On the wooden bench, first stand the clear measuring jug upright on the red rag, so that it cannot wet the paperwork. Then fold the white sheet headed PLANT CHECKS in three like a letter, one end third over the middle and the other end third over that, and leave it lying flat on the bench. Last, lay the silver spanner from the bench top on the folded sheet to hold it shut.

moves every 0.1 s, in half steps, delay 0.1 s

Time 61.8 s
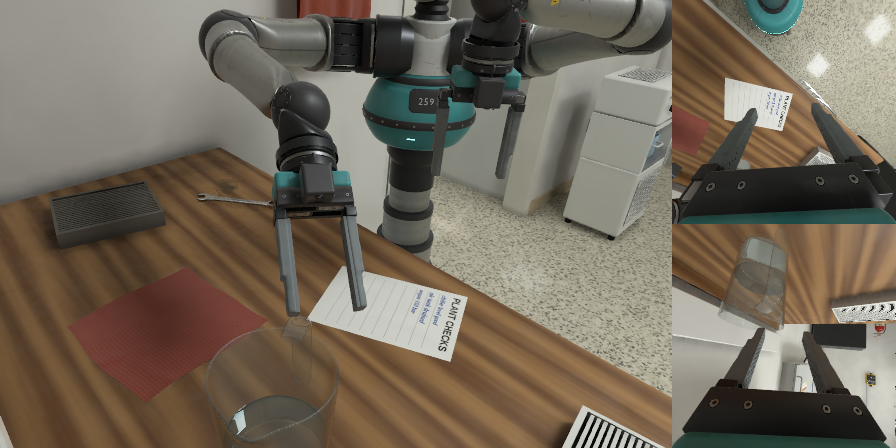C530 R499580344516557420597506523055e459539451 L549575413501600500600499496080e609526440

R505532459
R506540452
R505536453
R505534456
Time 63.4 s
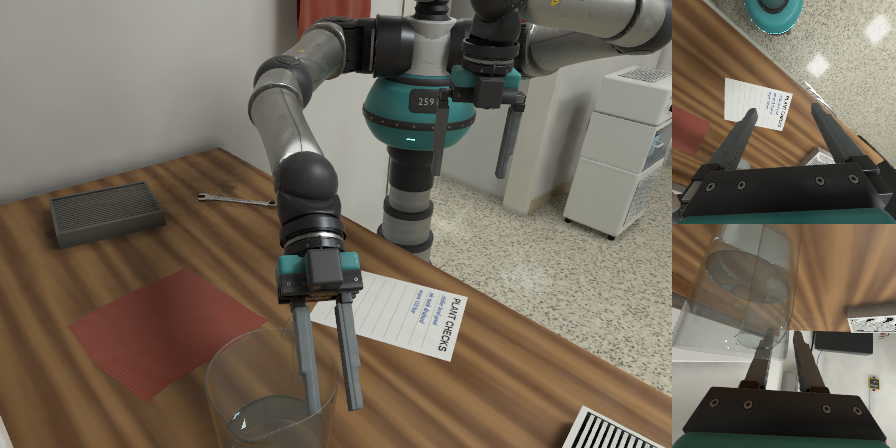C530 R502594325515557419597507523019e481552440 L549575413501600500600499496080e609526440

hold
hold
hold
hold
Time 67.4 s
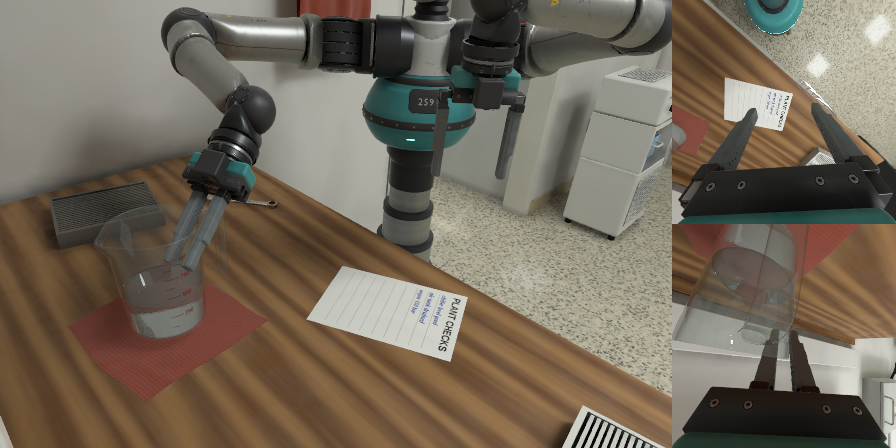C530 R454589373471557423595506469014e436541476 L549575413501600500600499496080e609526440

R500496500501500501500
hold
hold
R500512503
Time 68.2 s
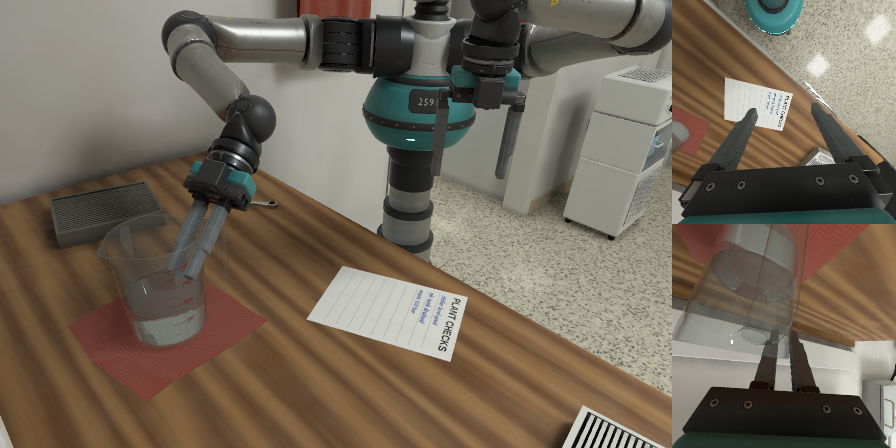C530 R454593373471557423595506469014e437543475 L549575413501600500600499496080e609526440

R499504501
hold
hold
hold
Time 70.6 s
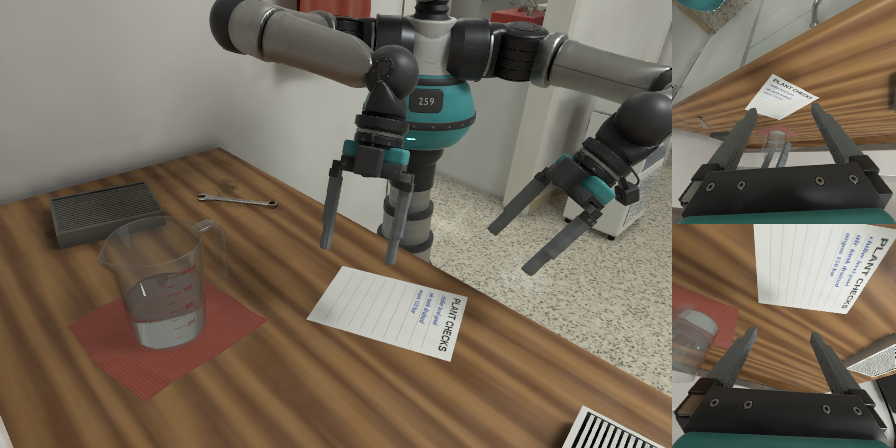C530 R514596388487594470594502466080e470534446 L564600398437578494520508402080e642559455

R592546500528502488500 L516558488484538518500
R584548501526502489500 L511540494489524509500
R575546501522502491500
R567546501518502489500
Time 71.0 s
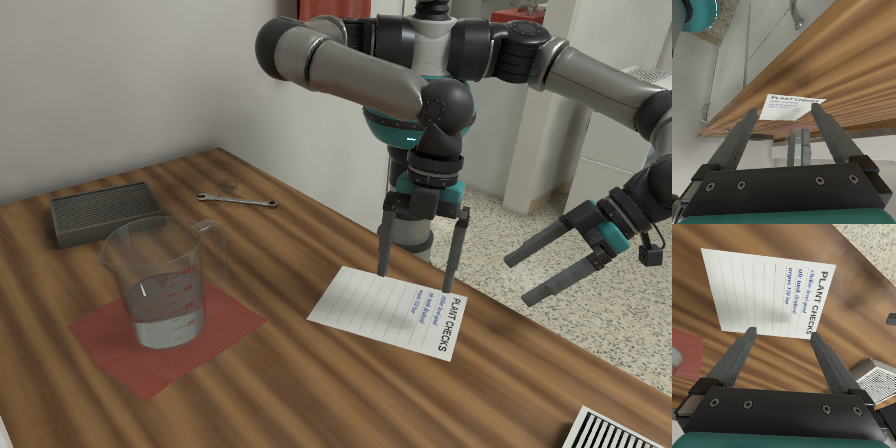C530 R533607388495599491593501464080e488542438 L567609396429571503497500400080e640565455

R557546500515502492500 L500500500500500500500
R531530499508500497500
R510510501501500499500
hold
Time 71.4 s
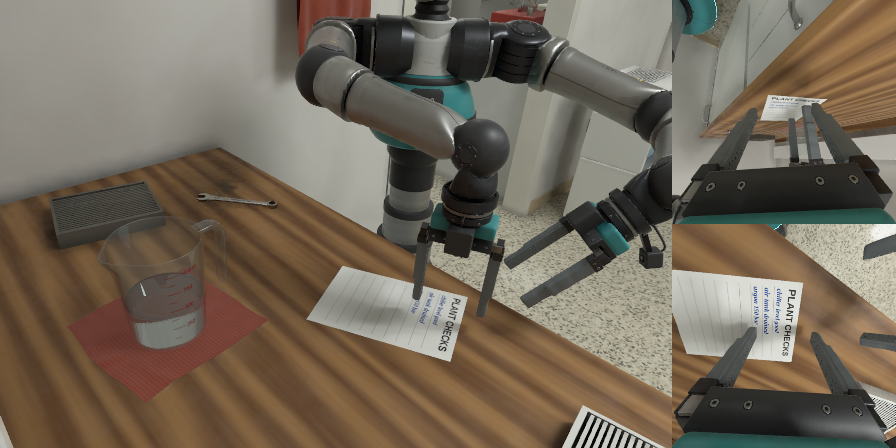C530 R543615389499600501593501464080e497547437 L567609396429571503496500400080e640565455

R499498499
R500500497
R499512499500500497500
R496526499498500496500
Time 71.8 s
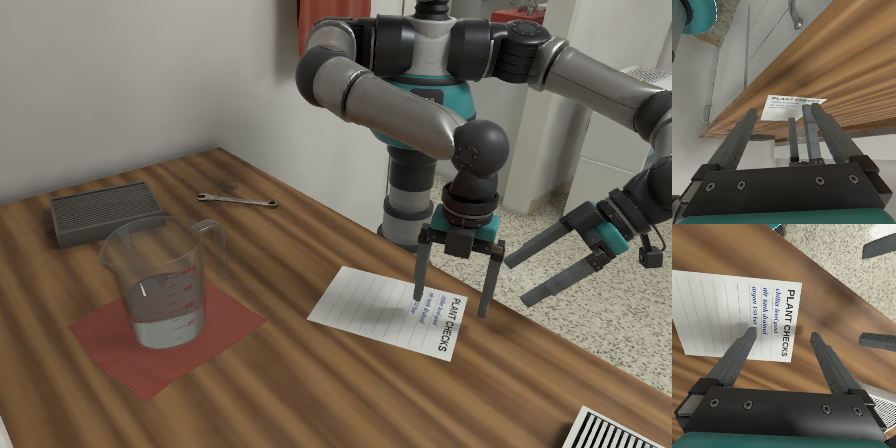C530 R543615388500600500593500463080e496548437 L567609396429571503496500400080e640565455

R496530499498500496500
R499528499498500496500
R499518499
hold
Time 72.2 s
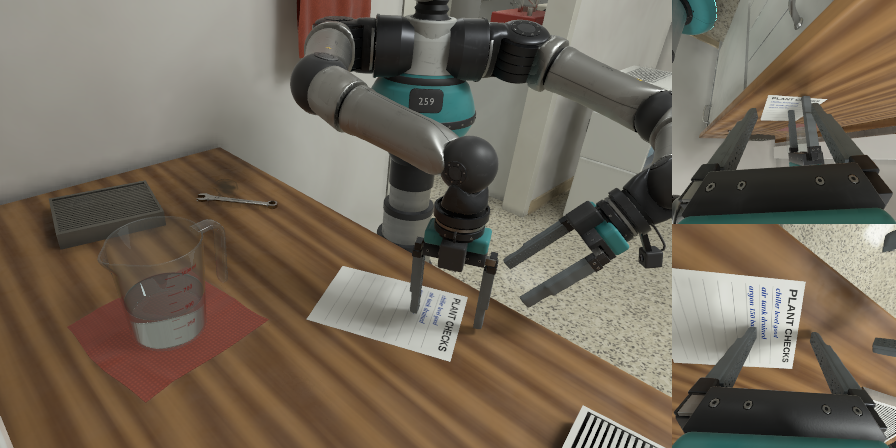C530 R542621388503600499593497463080e494551437 L567609396429571503496500400080e640565455

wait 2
R500500500
R500502500
R500504500
R500506500
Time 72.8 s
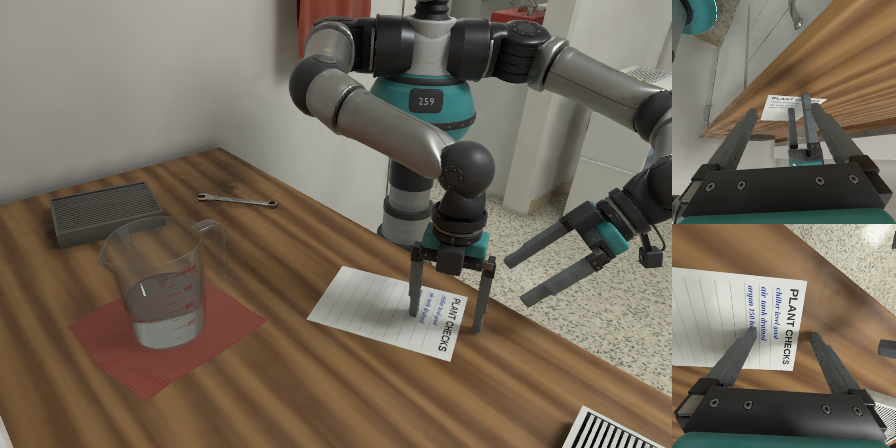C530 R542622388503600499593497463080e494551437 L567609396429571503496500400080e640565455

R500506500
hold
hold
R500506500
R502506507500494500500
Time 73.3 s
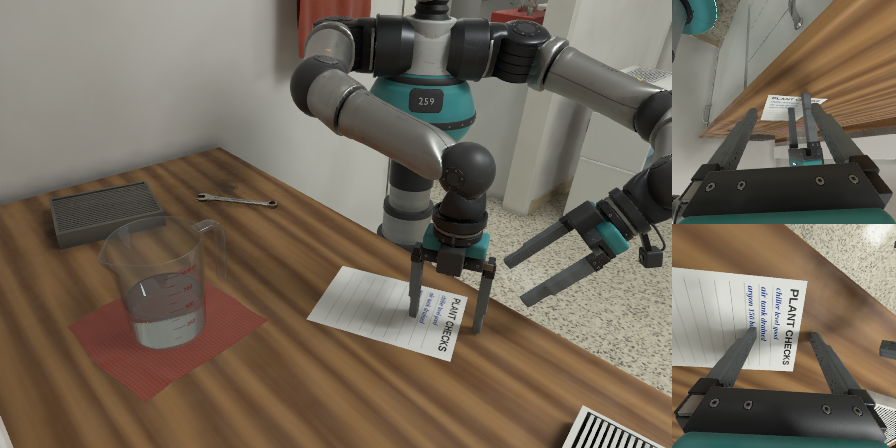C530 R542622388503600499593497463080e494551437 L567609396429571503496500400080e640565455

R504506517500482497500
R505504524500472497500
R507506528501470499500
R507506528501470499500
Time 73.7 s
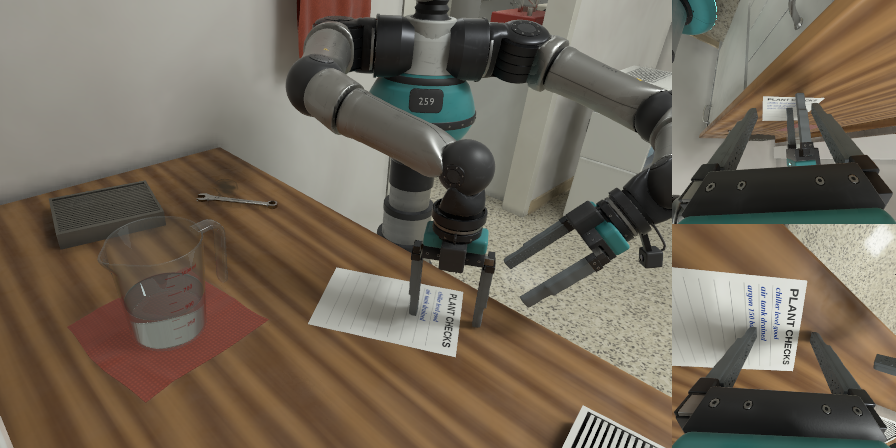C530 R543622391503600499597497475080e492551437 L567609396429571503496500400080e640565455

R505506529501470499500
R504506522500478497500
R503506511501490499500
hold
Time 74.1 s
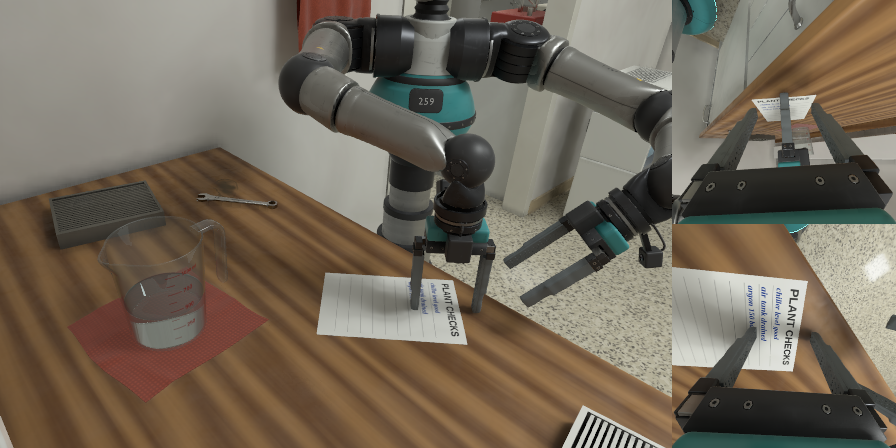C530 R544622396503600499600497496080e490550438 L567609396429571503496500400080e640565455

hold
hold
R500506503500500503500
R499508501502500507500
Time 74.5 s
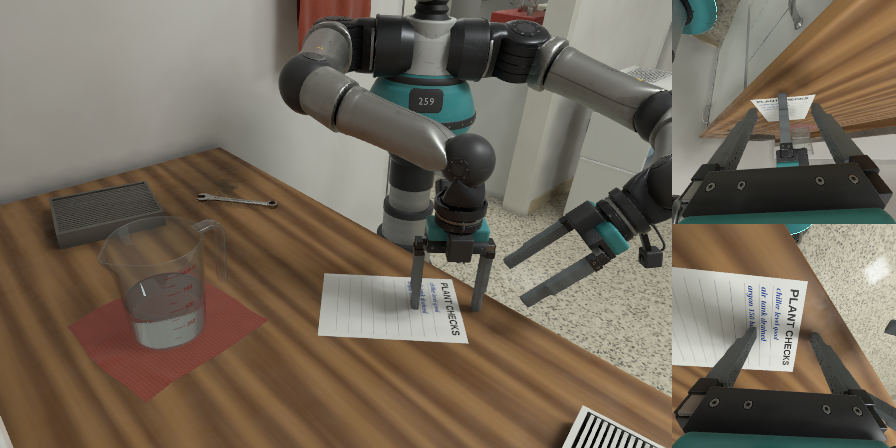C530 R544622396502600500600498496080e490550437 L567609396429571503496500400080e640565455

R499508501
R499508501501500501500
R499510501
hold
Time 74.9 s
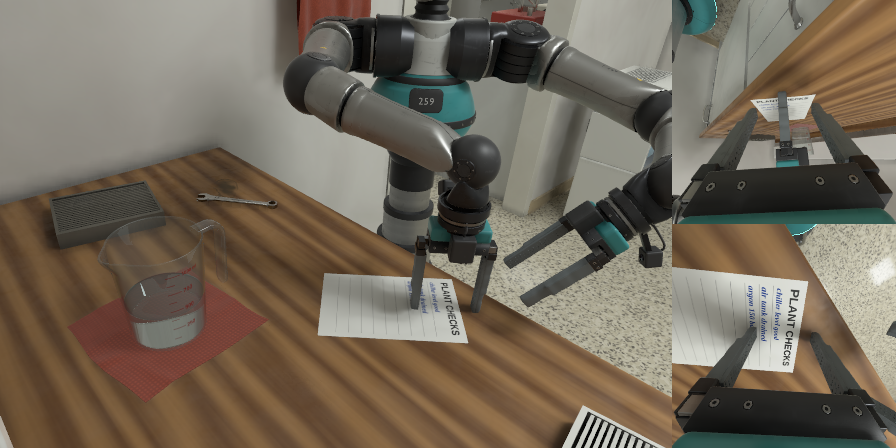C530 R544622397499600500600501496080e492550437 L567609396429571503496500400080e640565455

hold
R496510502500500503494
R493510502500500503487
R489510503
R485510502501500501491
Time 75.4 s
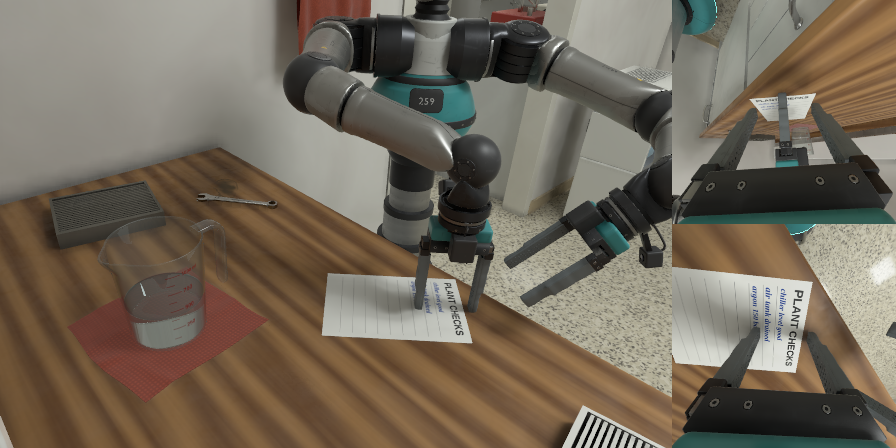C530 R544622397499600499600501496067e491550437 L567609396429571503496500400080e640565455

R485510502
R487510502501500501495
R486510501
R486510501501500501496
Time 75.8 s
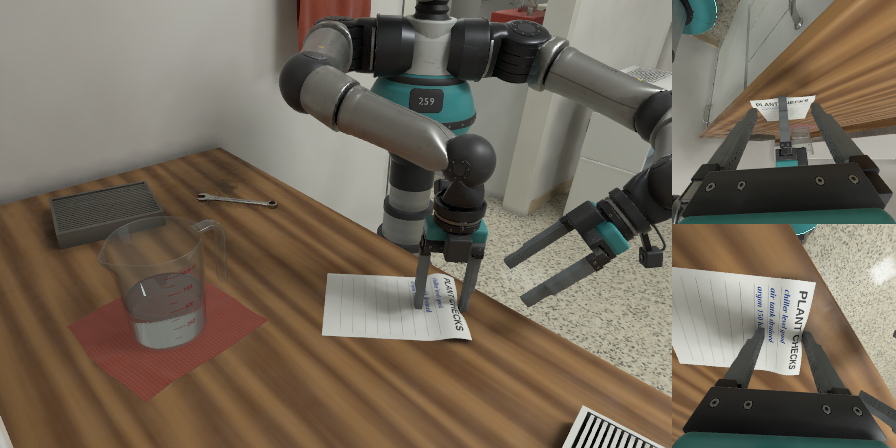C530 R542622397499600500600501497056e490550438 L567609396429571503496500400080e640565455

R489510500
R492510500501502499500 L499502499
R492506500500502492500 L486514501e497498497
R496504502501500482500 L470528503
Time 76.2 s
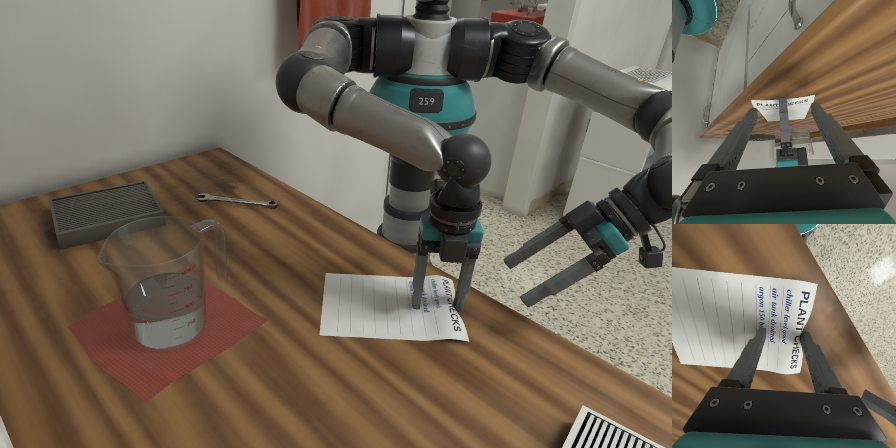C530 R541622397501600499600499496052e487550438 L566611396429571502497500400080e639565454

R496500502502500472500 L465532506
R496498502500500465500 L465534506
R496498502498500463503 L466530504
R496498502500500465503 L468524503
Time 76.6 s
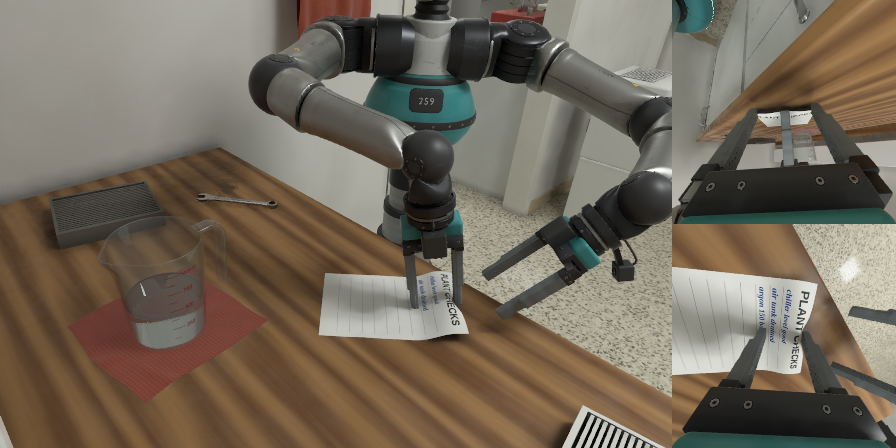C530 R540620397524597498597475497055e475553441 L558617397429571503496500400080e636568453

R494500500500500467500 L468518503
R494502500500500473497 L470512500
R494504500501500484500 L482506499
R499506501500500494503
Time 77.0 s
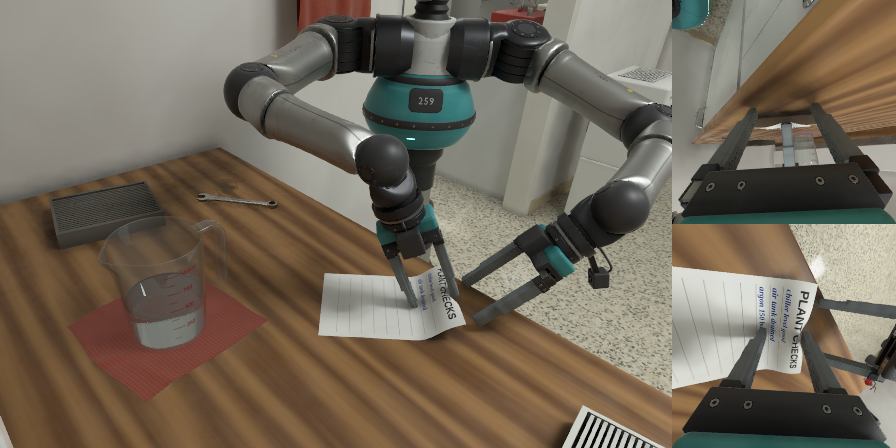C530 R539618397542591498591458497051e467557445 L552620398429571503496500400080e633570451

hold
hold
R497510500503500500500 L499500499
hold
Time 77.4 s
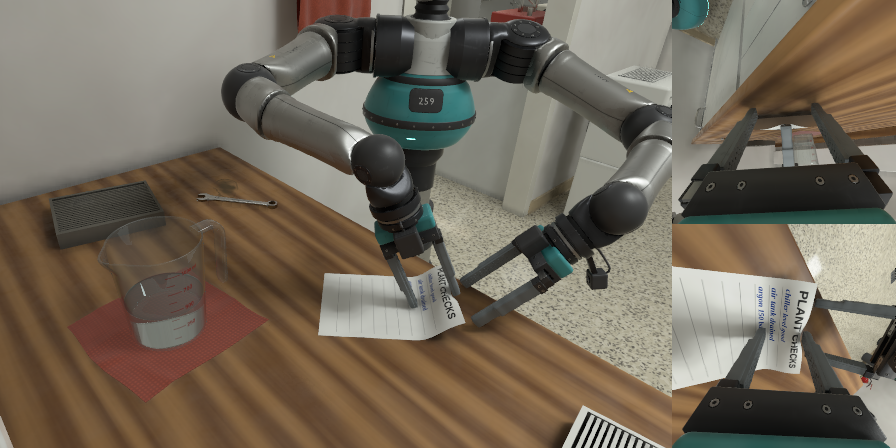C530 R540618397542591498591458497054e467557445 L553620398429571503496500400080e633570451

hold
L480502501
L463502502
L456502500
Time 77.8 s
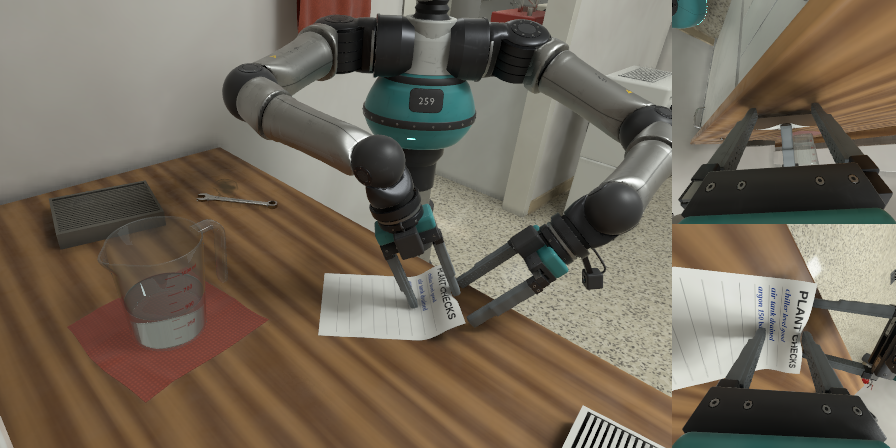C530 R540618397542591498591458497054e467557445 L550620398429571503496500400080e633570450

L460500499
R497508500501500499500 L467494500
R499508501500500494506 L475488501e491486489
R499504501501500487500 L480486501e493486490
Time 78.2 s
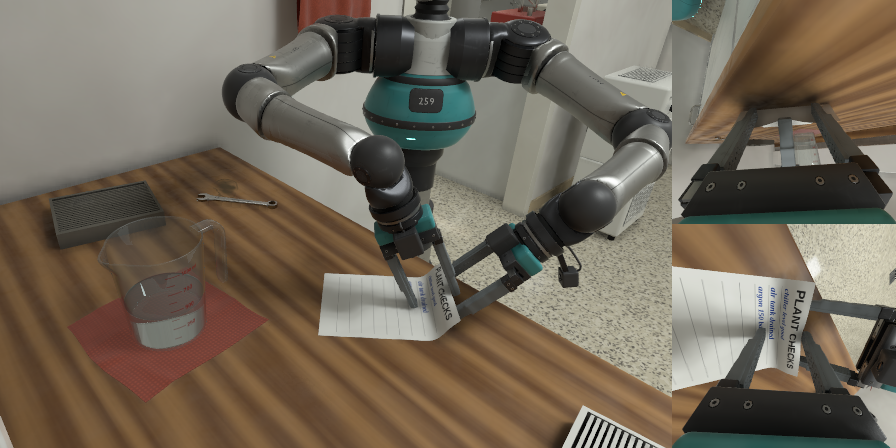C530 R540618397544590498590456497054e466558446 L541619398429571502496500400080e628569447

R499500501499500480500 L479488499
R496502502500500476500 L476492500
R496502502500500473500 L475496501
R494502500500500473500 L477502501
